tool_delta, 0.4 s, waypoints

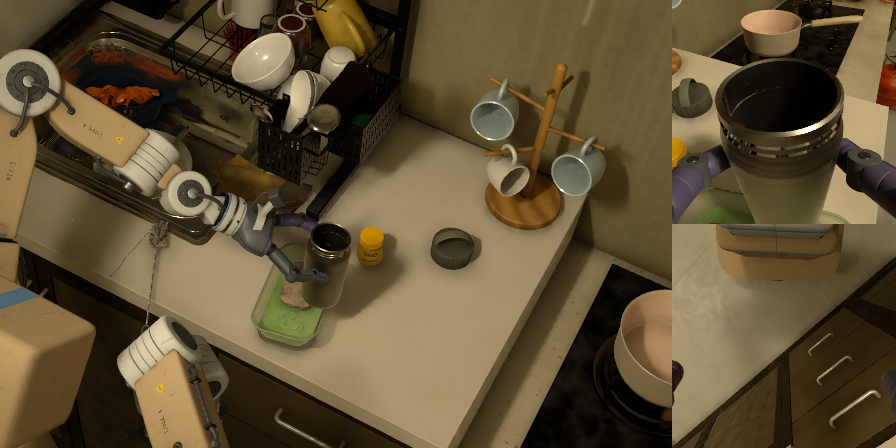R -90 1372 739, 0 100 0, -28 0 96, 126, tips 0 -74 146, 0 74 147. L 73 1323 1073, 88 47 -8, -6 -5 -100, 59, tips 0 38 146, 0 -38 146. Camera 2340, 5 76 65, 100 -7 0

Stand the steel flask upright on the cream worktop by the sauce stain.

R500500500500500500500 L507533576492501510485t500472492i500541486
